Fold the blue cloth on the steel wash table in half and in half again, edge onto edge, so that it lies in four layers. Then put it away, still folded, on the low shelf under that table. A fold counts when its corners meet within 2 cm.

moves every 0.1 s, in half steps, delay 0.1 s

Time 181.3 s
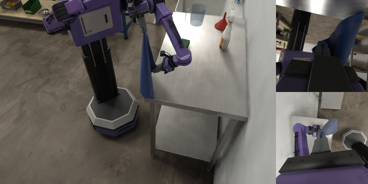C550 R500659480525591468403525497002e406631486 L510730483427564523471501404006e514651532

hold
hold
L498500501
hold
hold
L500500500
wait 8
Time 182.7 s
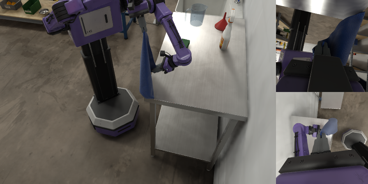C550 R500659480525591468403525497002e406631486 L510730483427564523471501404006e514651532

hold
hold
hold
hold
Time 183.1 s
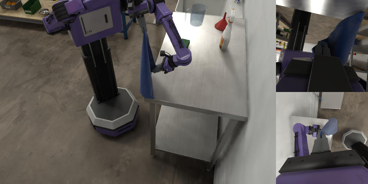C550 R500659480525591468403525497002e406631486 L510730483427564523471501404006e514651532

hold
hold
hold
hold
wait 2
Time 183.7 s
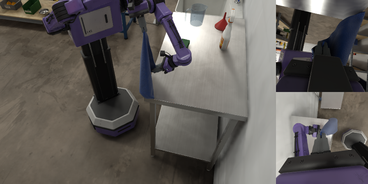C550 R500659480525591468403525497002e406631486 L510730483427564523471501404006e514651532

hold
hold
hold
hold
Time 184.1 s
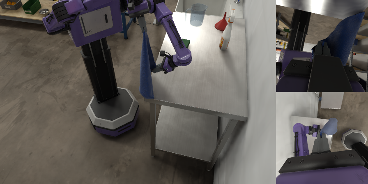C550 R500659480525591468403525497002e406631486 L510730483427564523471501404006e514651532

hold
hold
hold
hold
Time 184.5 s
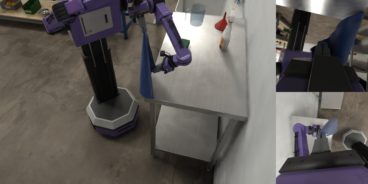C550 R500659480525591468403525497002e406631486 L510730483427564523471501404006e514651532

hold
hold
hold
hold
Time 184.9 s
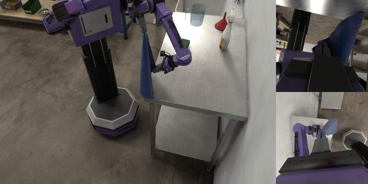C550 R500659480525591468403525497002e406631486 L510730483427564523471501404006e514651532

hold
hold
hold
hold
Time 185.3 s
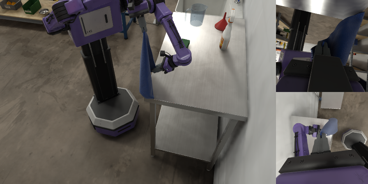C550 R500659480525591468403525497002e406631486 L510730483427564523471501404006e514651532

hold
hold
hold
R500500500501502497500 L507498502
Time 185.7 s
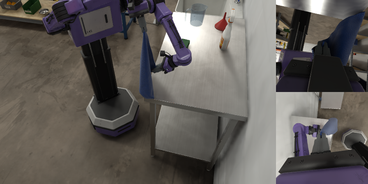C550 R500659480525591468403525497002e406631486 L510730483427564523471501404006e514651532

R502500499503504497500 L513496501497500499500
R503502497508510493500 L529494502495498493500
R505504496512514491500 L541490501493496488500
R507506495516518487500 L556486502493494481500
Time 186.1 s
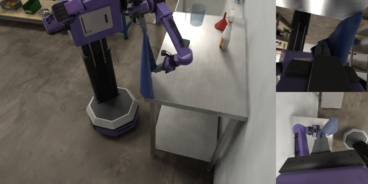C550 R500660480526591469404527501002e406631486 L512730483428565522471500404006e515651533

R510506494521522483500 L566480500491492478500
R512508491525528477500 L578476495491492471500
R512510491527532476500 L588474489489492468500
R513512490530534473500e479516469 L596472482489490466500
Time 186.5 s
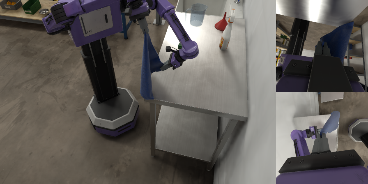C550 R502661478531592476408536518002e404632483 L524727483436575515476499403006e516647535

R513512490532536472500e479520468 L602468475488488464500
R517514489535538469500 L605462465488488459500
R517516489537540468500 L604456459488490458500
R517518489539542468500 L601450461487488456500
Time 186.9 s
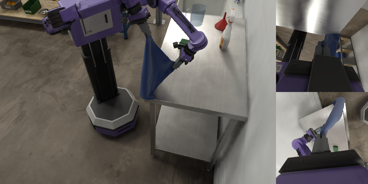C550 R504663477541590485420543542002e400635478 L540722480451587507481497402006e516645536

R515520488539544468500 L597446468487488456500
R517522489539544468500 L594440476486488454500
R517524489539542468500e467520470 L589436480486490454500
R518524491539542468500e468522472 L583432481486490454500
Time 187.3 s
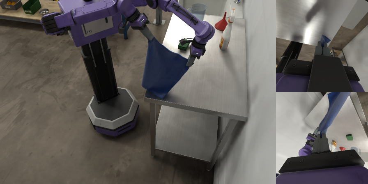C550 R507666475556583493445544571002e394638472 L559713473477597497487494401006e515645536

R515526490537542468500 L574432480487490456500
R515528490537540468500 L567432478488490458500
R515526490535538469500 L560434479488492459500
R514524492532536472500 L553436481491492461500
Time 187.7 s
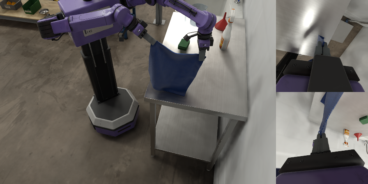C550 R511672472572570494479530593002e389641468 L575699469508599488491489401006e512640536

R513524490529534476500e489498498 L545440484492492462500
R512524493523526482500 L535446486491494467500
R510522494516516487500 L529450486493494471500
R509516494508508493500 L521456488495496476500
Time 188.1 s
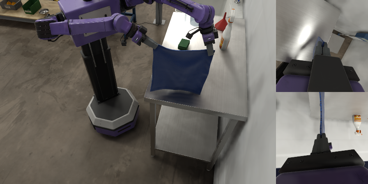C550 R514677471580559490503513599002e386641467 L584688466531593483492485401006e508637535

R507514495503504497500 L515464490496496480500
R505510496 L510474494497498486500e480496493
R503508497 L507484497496498491500
L504492499
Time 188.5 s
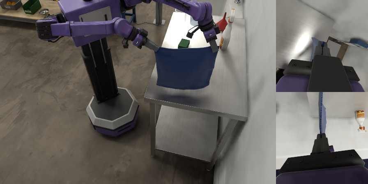C550 R515680470582557489507509599002e387642467 L587681464544588482493483402006e504636534

hold
hold
hold
R500498500500502500500
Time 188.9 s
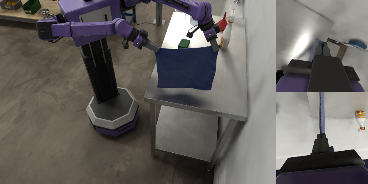C550 R516680469582557489507509599002e387642467 L588680464546587481493482402006e503636534

hold
hold
R498500501
hold
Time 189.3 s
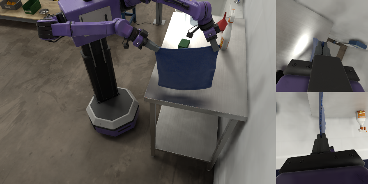C550 R516680469582557489507509599002e388642467 L588680464546587481493482402006e503636534

hold
hold
hold
hold
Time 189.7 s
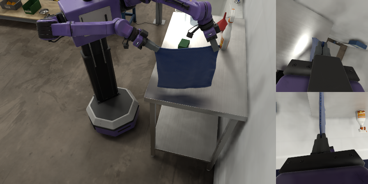C550 R516680470582557489507509599002e387642467 L588680464545587481493482402006e503636534

hold
hold
hold
hold
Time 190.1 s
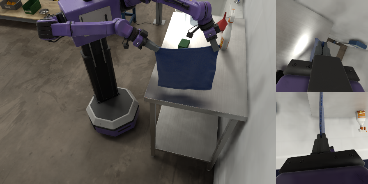C550 R516680470582557489507509599002e387642467 L588680464545587481493482402006e503636534

hold
hold
hold
hold
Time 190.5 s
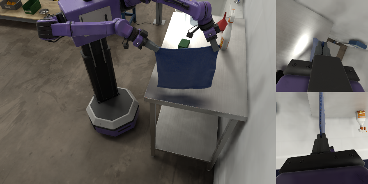C550 R516680470582557489507509599002e387642467 L588680464545587481493482402006e503636534

hold
hold
hold
hold
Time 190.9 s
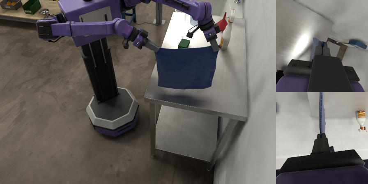C550 R516680470582557489507509599002e387642467 L588680464545587481493482402006e503636534

hold
hold
hold
hold
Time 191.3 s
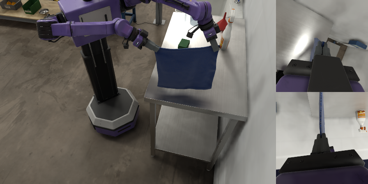C550 R516680470582557489507509599002e387642467 L588680464545587481493482402006e503636534

hold
hold
hold
hold
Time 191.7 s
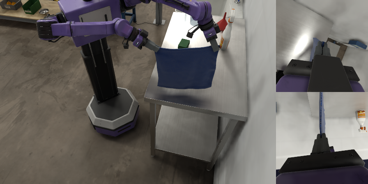C550 R516680470582557489507509599002e387642467 L588680464545587481493482402006e503636534

hold
hold
hold
hold
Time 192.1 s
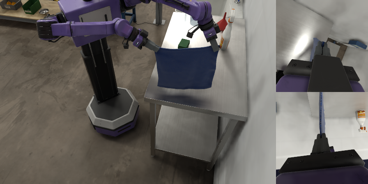C550 R516680470582557489507509599002e387642467 L588680464545587481493482402006e503636534

hold
hold
hold
hold
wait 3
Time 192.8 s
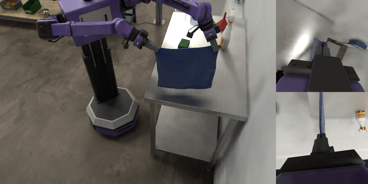C550 R516680470582557489507509599002e387642467 L588680464545587481493482402006e503636534

hold
R502508516 L502506516
R506516532 L506514532
R507522546 L507522546
R508526553e519494510 L508526553
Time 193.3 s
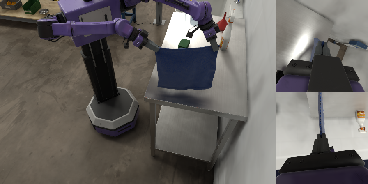C550 R516681472582557489507509599002e388641468 L588681466546587481492482402006e502634534

R507532555498500501500 L507532555
R505538556496500501500 L507538555
R505542556494500500500 L505542556
R504544559494500500500 L504544559
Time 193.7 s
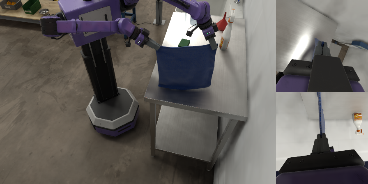C550 R518687482581557488507510599002e392640470 L590687476545587481493482402006e499628537

R504548561 L504548561502500499500
R503552561 L505552562
R503558561498502501500e536530505 L505558562
R504560561 L503560563502498499500
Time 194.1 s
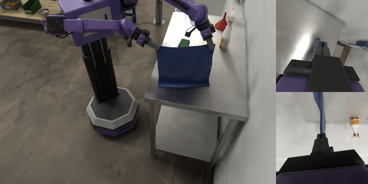C550 R518696493581557487507513599002e398640473 L591696487546587481492483402006e497624540

R506562564 L503562563
R503562563 L503562563503500501500
R503562563 L506562564503500501500
R503562563 L506562564504500500500
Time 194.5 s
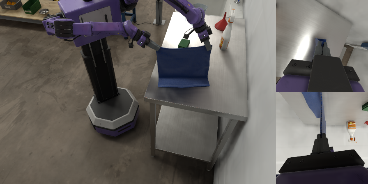C550 R519707504581557486507514599002e406647474 L591707499546587482493484402006e499623543

R505562562 L505560562
R504560559 L504558559
R502550549 L502548549502500499500
R500536539 L502536538
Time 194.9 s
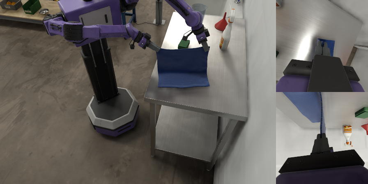C550 R520719515581557486507514599002e414654478 L592719510546587484492485401006e504623547

R500520522 L500520522
hold
hold
R497500499
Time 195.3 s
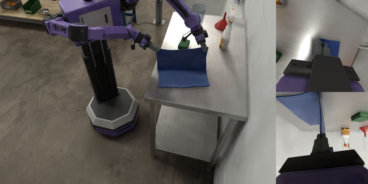C550 R521724521581557486507514599002e417657480 L593724515546587484492486401006e507623548

L500500500
hold
hold
hold
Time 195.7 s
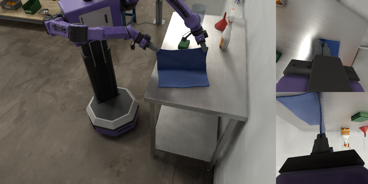C550 R520724521581557486507514599002e417657480 L593724515546587484492486401006e506623548

hold
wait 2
R502502489506500498500 L503508490505500502500
R504506477512498493500 L505516481512498504500
R506512461520498490500 L507526467519498505500
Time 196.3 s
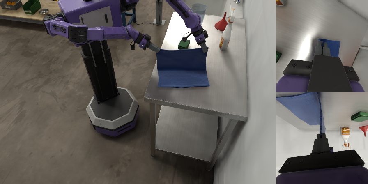C550 R521724520582556487507512599002e417658479 L593724515545588486493488401006e507624548

R506516450523498489500 L505530457524498506500
R502528439525498492500 L502536450525500503500
R499538436526498496500 L500542444524500501500
R496546435525500497500 L499546442523502499500
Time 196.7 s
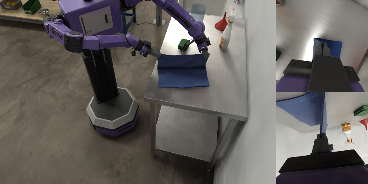C550 R522728510585553496506498600002e411664472 L594730507542591499494502400006e505634536

R497550437521500498500 L496548441521502498500
R496554441516500498500 L495548444516502498500
R497556448511500500500 L495550448512500497500
R495554455506500500500e479552489 L497550454
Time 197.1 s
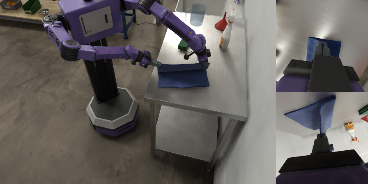C550 R521737499585552503506485599002e405673467 L593739496543590510493515401006e505649527

R497550460e480554493 L497550458504500500500
R497544465502500499500e483554496 L499546464
R497540469e487550499 L498544468
R497536471e485546500 L498538473
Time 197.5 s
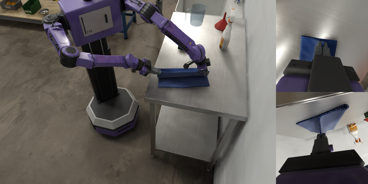C550 R521745492585552504506484598002e401683466 L593747489543589513493518402006e507661524

R497532475e486542501 L498534477
R498530477e491540504 L498530479
R498528479e486534503 L499526481
R499520487e493524503 L499518487
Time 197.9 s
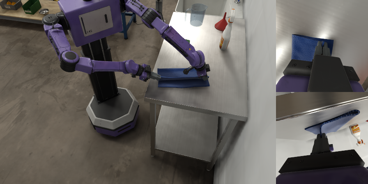C550 R520752487585552504506483598002e399691466 L593754485543589513493517402006e509669524

R500508494e496510501
Re500502500
hold
hold
